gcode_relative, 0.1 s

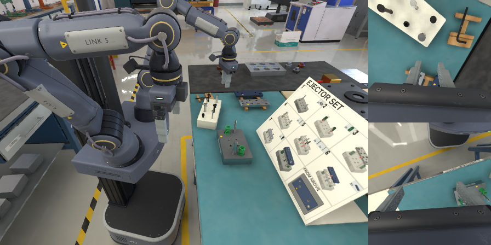R 302 -242 281, 0 0 -100, 0 100 0, 110. L 428 302 136, 0 0 -100, -47 88 0, 33. Base. Camera 433 -616 589, -19 76 -62, 97 22 -2

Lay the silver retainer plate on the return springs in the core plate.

T2 G91 G1 X4.1 Y0.3 Z0.2 A0.0 B0.0 C-0.2 S32.9
